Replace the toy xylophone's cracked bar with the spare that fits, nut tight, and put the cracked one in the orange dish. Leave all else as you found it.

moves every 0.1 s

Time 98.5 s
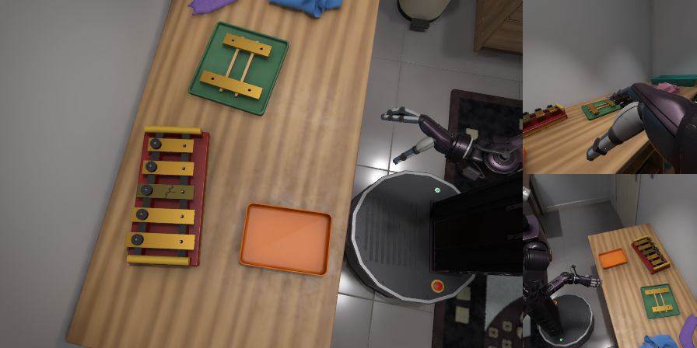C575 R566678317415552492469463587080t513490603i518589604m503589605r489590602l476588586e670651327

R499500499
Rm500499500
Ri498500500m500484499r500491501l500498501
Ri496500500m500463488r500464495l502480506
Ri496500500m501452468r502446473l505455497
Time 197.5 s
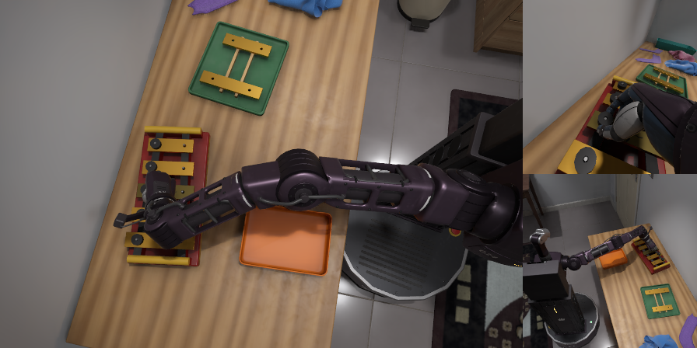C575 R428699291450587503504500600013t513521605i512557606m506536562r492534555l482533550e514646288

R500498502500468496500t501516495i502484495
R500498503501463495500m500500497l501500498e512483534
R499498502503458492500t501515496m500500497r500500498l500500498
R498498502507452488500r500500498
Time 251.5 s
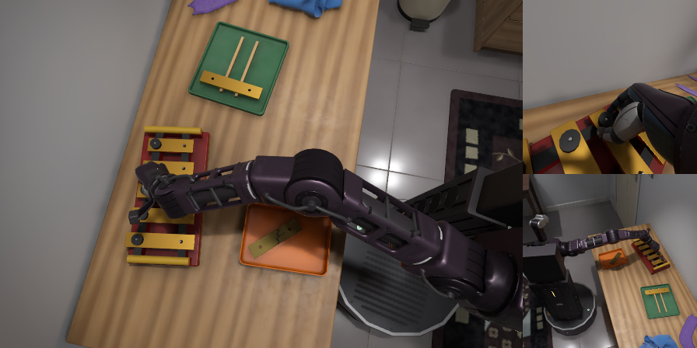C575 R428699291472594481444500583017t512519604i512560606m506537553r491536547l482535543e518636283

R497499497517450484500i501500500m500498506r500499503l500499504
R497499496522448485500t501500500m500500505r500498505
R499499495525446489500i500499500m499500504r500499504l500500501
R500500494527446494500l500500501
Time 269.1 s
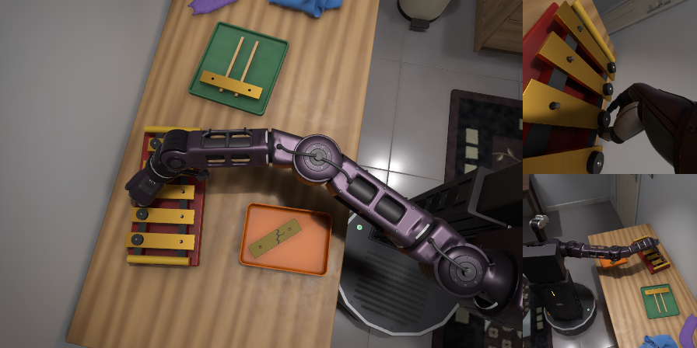C575 R428699291457588521455500410016t513520604i512560606m505537560r492533553l482534548e522658297

R502499498502481503500m500500502l500499502
hold
R502499499500500500500t500500501
hold
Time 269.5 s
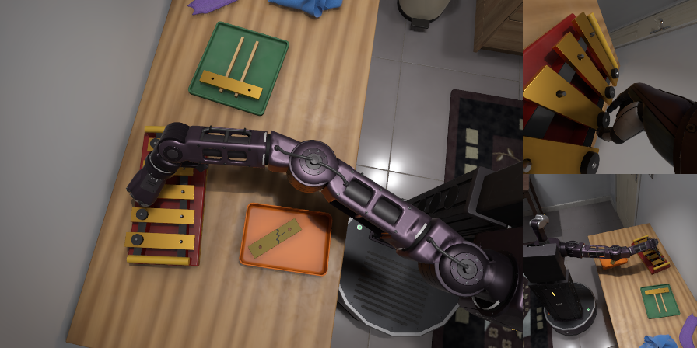C575 R428699291453587518464500407017t513519605i512560606m505536561r492533554l482533549e520660295

hold
R501500499500502500500t500506500i500494500m500500501r500500501l500500501
R501500498500505500500t500507500
R501499498500512499500t500502500i500494500
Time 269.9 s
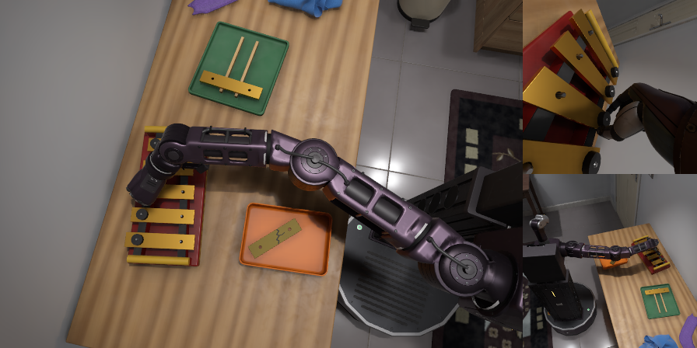C575 R428699291455587520460500408013t512521605i512556606m505536562r492533555l482533550e520660296

R500499497499520497500t500500499i500493499
R499499497496533495500t501508498i501493498e502475501
R498499498493543493500t502515496i502489496m500500498r500500498l501500498
R497498499488550491500t502519495i502487496m500500497
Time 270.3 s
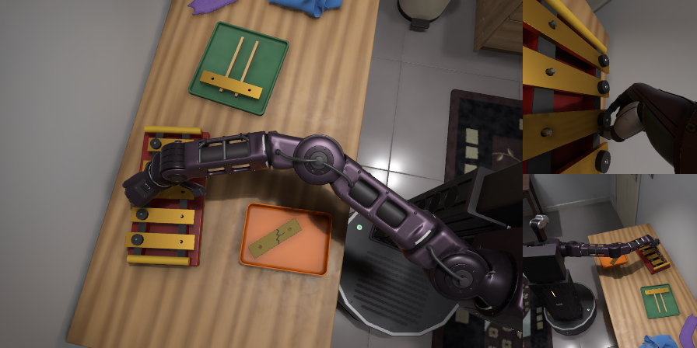C575 R428700291474592531423500436011t512522605i513555605m505537561r492533555l482533549e522651297

R497498500483553491500t503518495i502485495r500500497
R497498501478555493500m500500497l501500498
R498498502476554496500m500500497r500500498
R500498503474554501500r500500498l500500498
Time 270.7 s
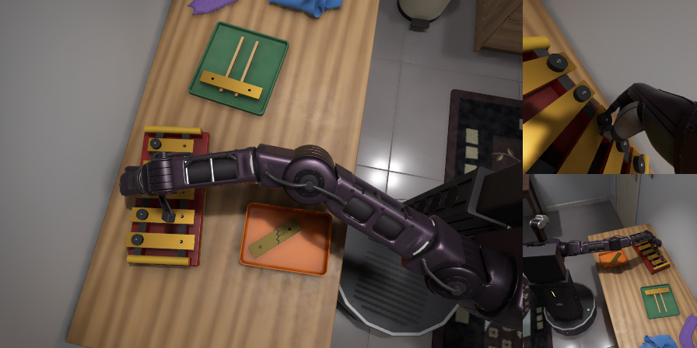C575 R427699291500599511400500504011t511522605i513554605m505537558r492533552l483533547e517646288

R502499503474552506500
R503499503476551510500t504517495m500500497r500500498l500500498
R504499502478551513500
R505500501482550516500t505517495r500500498l500501498
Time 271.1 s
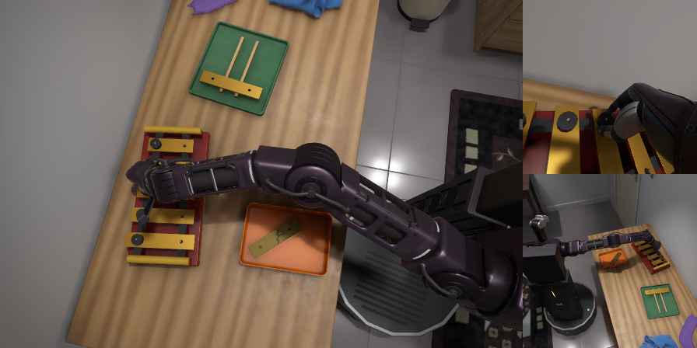C575 R428699292484597483426499567011t511522604i513554605m506537555r492533550l482533545e518640286

R506500499486550517500m500501498r500501498e495477473
R505500497490553517500e488486463
R504500495494555515500t503515496i502486496l500501499e483502461
R502500495498550511500t503516495i502484495r500501499e481520468
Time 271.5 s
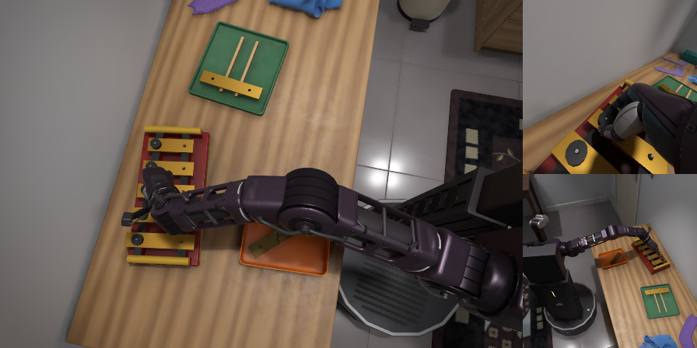C575 R428700291455589495488499599011t512523604i512555606m506538553r492534548l482534544e515633273

R501500494500545507500t504516496e481535472
R502500496500534504500l500501499
R502500498499519502500t505514496r500501499
hold
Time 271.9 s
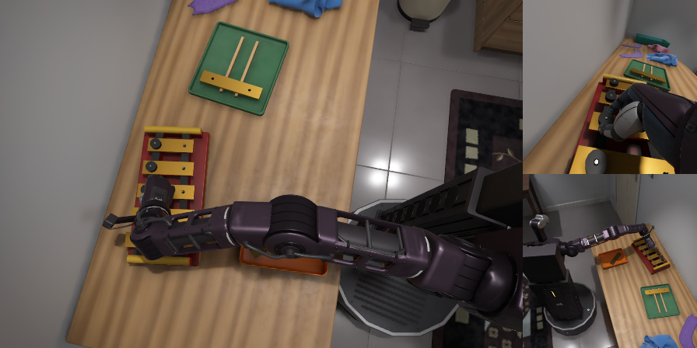C575 R428700291452587514526499597010t512524604i512556606m506538553r492535547l482535543e509644265

hold
hold
R501499499500495500500t502507498i501491498
R501499500500487500500t499500500i500499500
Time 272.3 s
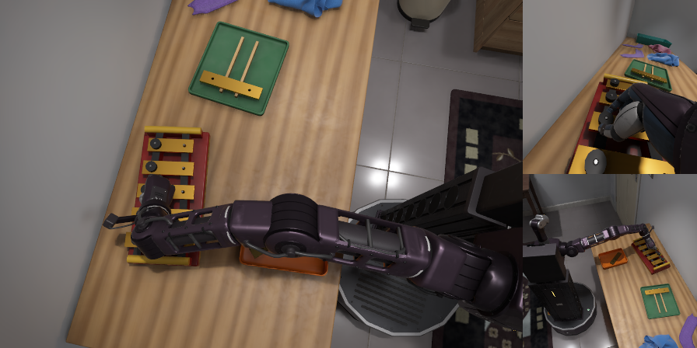C575 R428700291452587512522499598011t512524604i512557606m506538553r492535547l482535543e510644265

R500498501499469497500t500498500i500502500
R500499503499453493500t500496500i500504500
R500499504502446488500t500495500
R499499504505446485500t500497500
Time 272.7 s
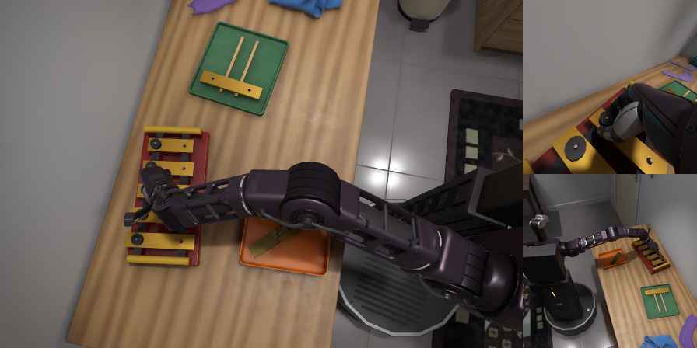C575 R428700291463592485462499592017t512520604i512561606m506538553r492535547l482535543e516634276

R497498502509449484500m500499503r500500501l500499503
R497498499513450484500t501500500m500499506r500499505l500499502
R497498497519449485500i501499499m500499506r500499504l501498505
R498499496523447487500m500500505l500499502
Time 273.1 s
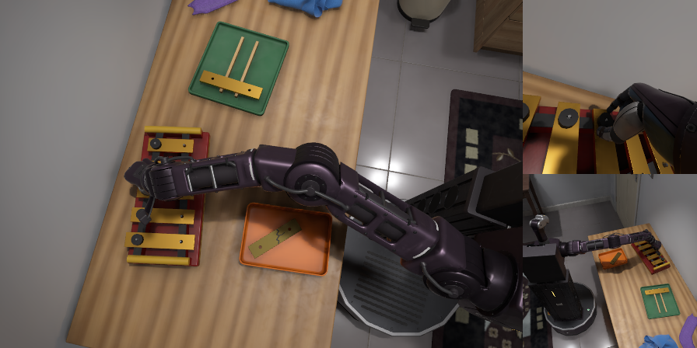C575 R427699291494599490412499547017t512519604i513560605m506536559r492534551l482534546e518641287

R499500495526446491500m500500502r500498503l501498503
R501500494528446495500m500500503l500499502
R503499494528445501500r500499502
R504500495526445505500r500500501l500500501
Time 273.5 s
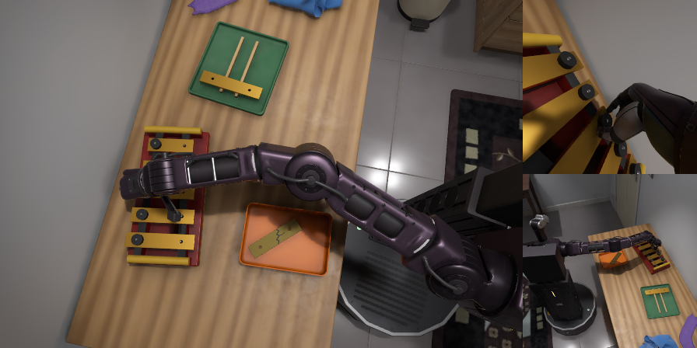C575 R427699290493597523403499475017t513519604i513560605m506536562r492533553l482532548e518647290

R505500498521445508500l500500501
R505501499517445510500r500501501
R505501501511447509500
R504501501507451507500
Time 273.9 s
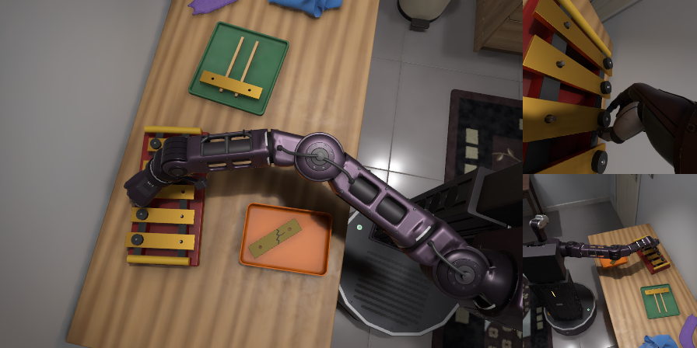C575 R428700291462589526444500417017t513519604i513560605m506536562r492533554l482532549e522655298

R503500499503465505500r500500501
Rl500500501
hold
hold
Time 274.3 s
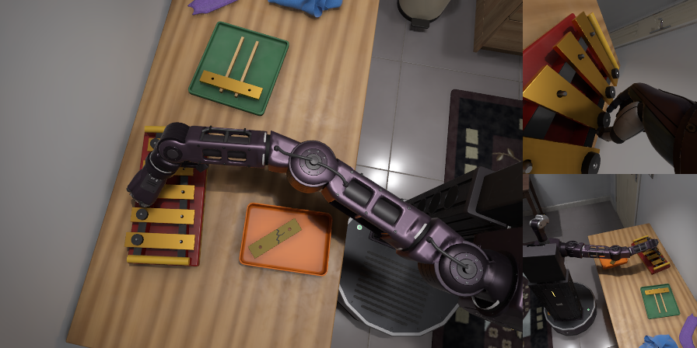C575 R428699291454587518464500407017t513519604i513560605m506536562r492533555l482532550e520661295

hold
R501499498500501500500t500505500i500497500
R501499498500504500500
R501499498500512499500t500499500i500497500
R500499497499521497500t500499500i500496500
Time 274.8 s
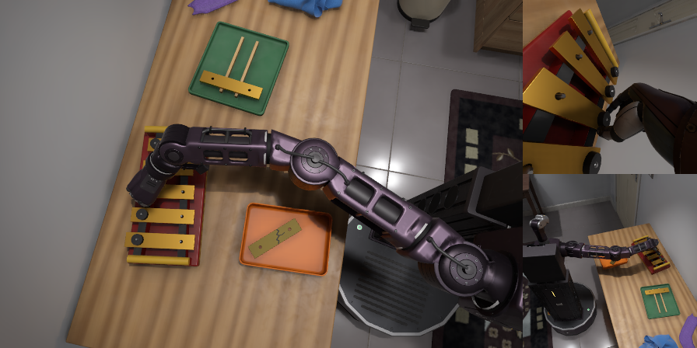C575 R428700291456587521458500409014t512520605i513557605m506536562r492533555l482532550e521660297

R499498497496533495500e504476502
R498498498493543493500i499496500
R498498499488550491500i500496500
R497498500483553491500t500505499i500497499
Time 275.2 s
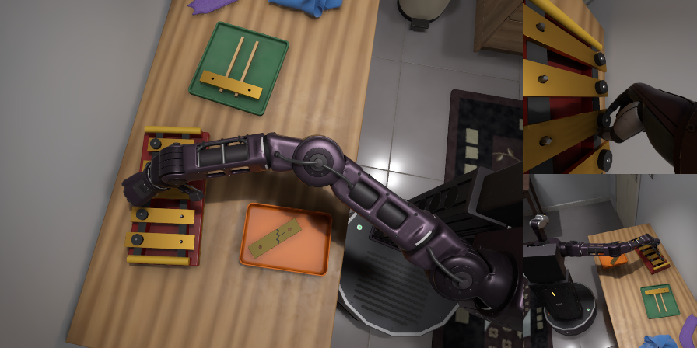C575 R428699290479593531418500443014t512519605i513556606m506536562r492533555l482532550e521649295

R497498502479554493500t501511498i502491498m500500498r499501498l501501498
R499499503476554496500t501516496i502486495m500500497r500500497
R501499504474553501500t502515496
R502499504473553506500t503515496i502485495m500500497r500500498l501500498e499488493
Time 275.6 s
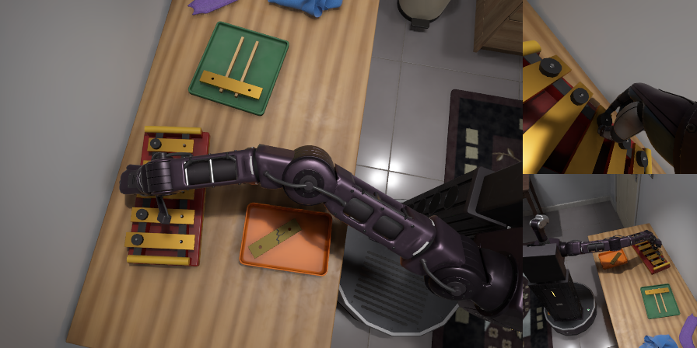C575 R427699291501600506401500513011t512522604i513554605m506536560r492534553l482533548e517646287

R504499503476551510500m500500497r500500498
R505499502479550513500i502486495r500500498l500500498
R505500501482550515500m500500497r500500498l500500498
R506500499486550517500
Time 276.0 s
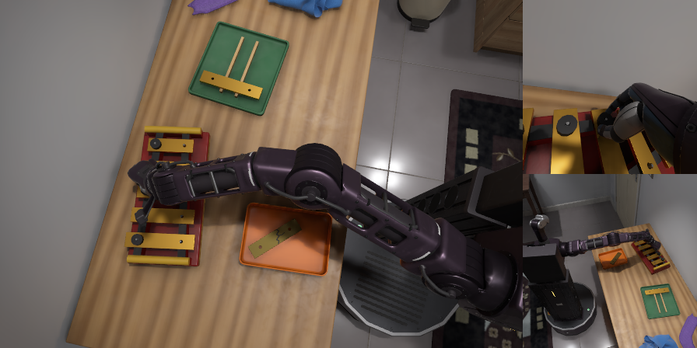C575 R428699292480596482432499573011t513522604i513554605m506536557r492533551l482533546e518637284

R506500497491552516500m500500497r500500498l500500498
R505500495494554515500e484501460
R503500495497551512500
R502499494500546508500m500501499r499501499l500501499
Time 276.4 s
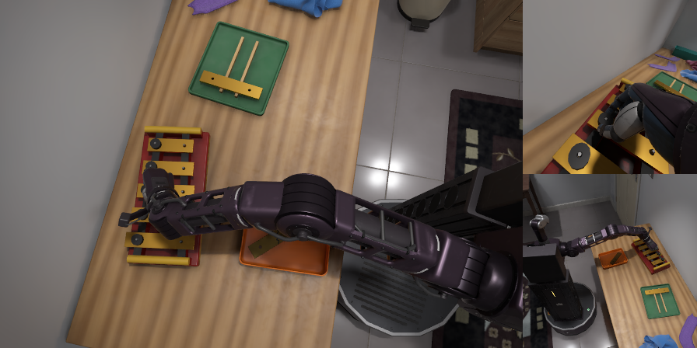C575 R428699291453588498495499600010t512523604i513555605m506536554r492533549l482533544e513635270

R502499496500534504500
R503500498499519502500
hold
Rt502510498i502486497r500501499l500501499
